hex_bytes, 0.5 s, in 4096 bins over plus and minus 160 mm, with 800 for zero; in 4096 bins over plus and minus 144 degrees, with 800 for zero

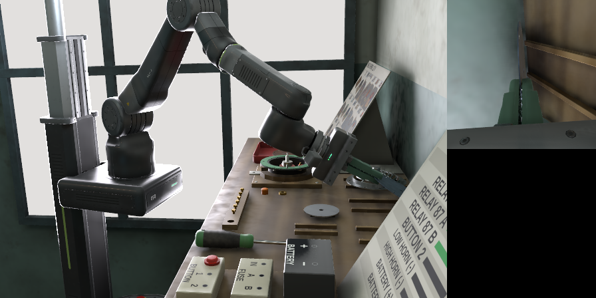R 307 310 1004, 88 46 -14, -46 89 7, 1. Base. Camera 378, -1 23 97, 100 4 0

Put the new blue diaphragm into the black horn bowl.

7FD7A474D800800800FFF800800800
